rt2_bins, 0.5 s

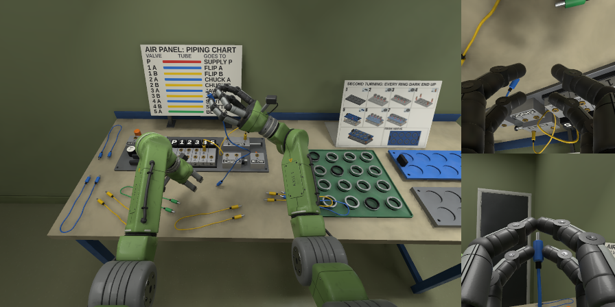R 647 36 421, 23 85 47, 96 -28 4, 0, tips 19 -7 146, 18 5 146, -18 12 147, -18 -12 147. L 599 143 107, 30 -21 -93, 57 82 0, 26, tips 18 21 147, 18 -21 147, -18 -21 147, -18 21 147. Base. Head 0 46. Camera 115 0 744, 70 0 -72, 0 -100 0

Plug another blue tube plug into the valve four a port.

0 127 135 158 187 107 122 255 128 128 128 128 128 128 128 128 128 128 128 128 128 128 128 128 128 128 202 128 128 128 128 128 128 128 128 128 128 128 128 128 128 128 128 128
